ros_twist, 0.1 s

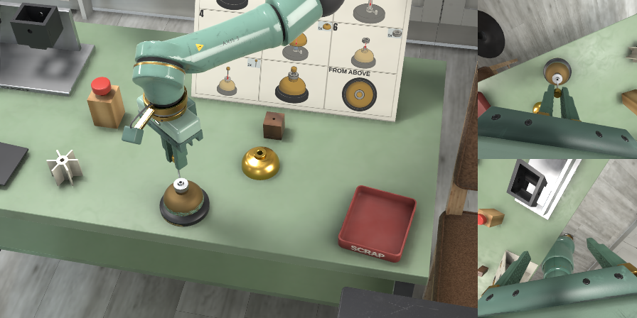R 469 -105 254, 0 0 -100, 0 -100 0, 110. L 544 437 136, 0 0 -100, 18 -98 0, 14. Base. Camera 852 1260 1114, -30 -58 -75, -85 52 -6

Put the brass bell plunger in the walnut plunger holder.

right_twist: {linear: {x: 0.000, y: 0.000, z: 0.000}, angular: {x: 0.00, y: 0.00, z: 0.00}}
right_gripper: {position: 0.110}
left_twist: {linear: {x: 0.004, y: -0.001, z: 0.017}, angular: {x: 0.00, y: 0.00, z: 0.00}}
left_gripper: {position: 0.011}
cmd_vel: {linear: {x: 0.000, y: 0.000}, angular: {z: 0.00}}
